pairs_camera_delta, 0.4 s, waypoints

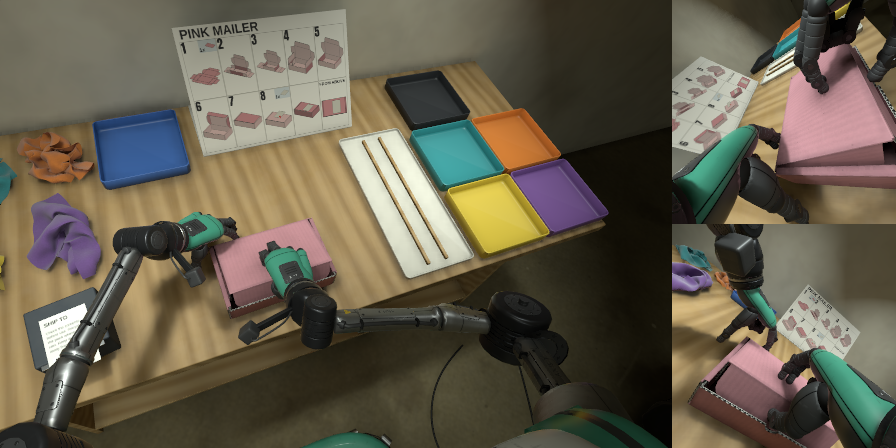R -122 102 817, -24 25 94, -33 -93 16, 44, tips 16 19 124, 24 77 125, 6 78 125, -10 40 66, -21 39 60. L -258 61 880, -9 47 88, -62 66 -42, 93, tips 15 7 124, 24 -100 125, 6 -101 125, -10 -40 66, -21 -39 60. Base. Camera 1654, 13 -52 -84

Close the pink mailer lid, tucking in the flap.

R: position x=+1 y=+3 z=+0 rotation rx=-9.5 ry=+3.0 rz=-3.2 grip=-4 thumb thumb_x=-1 thumb_y=+0 thumb_z=+0 index index_x=+0 index_y=-1 index_z=+1 middle middle_x=+0 middle_y=-4 middle_z=+0 ring ring_x=+0 ring_y=+0 ring_z=+0 little little_x=+0 little_y=+0 little_z=+0 | L: position x=+1 y=+1 z=+0 rotation rx=+0.0 ry=+0.1 rz=+0.3 grip=+1 thumb thumb_x=+0 thumb_y=+1 thumb_z=-1 index index_x=+2 index_y=+1 index_z=+0 middle middle_x=+0 middle_y=+0 middle_z=+0 ring ring_x=+0 ring_y=+0 ring_z=+0 little little_x=+0 little_y=+0 little_z=-1 | base forward=+0 left=+0 turn_left=+0.0
